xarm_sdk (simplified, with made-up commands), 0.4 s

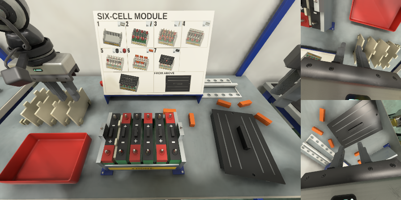R 320 -320 216, 0 0 -100, -90 44 0, 36. L 355 236 178, 0 0 -100, -1 100 0, 28. Base. Head 0 49. Camera 118 0 431, 66 0 -75, 0 -100 0
right.set_servo_cartesian([320.0, -319.9, 216.1, -179.9, -0.1, -116.1])
right.set_gripper_position(277)
left.set_servo_cartesian([354.5, 236.2, 177.7, -179.9, -0.1, -179.3])
left.set_gripper_position(217)
base.move(0.0, 0.0, 0.0)
head.move(0.0, 48.7)

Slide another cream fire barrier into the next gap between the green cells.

right.set_servo_cartesian([320.1, -319.9, 216.6, -179.9, -0.1, -116.1])
left.set_servo_cartesian([384.7, 322.3, 172.5, -180.4, 0.0, -179.3])
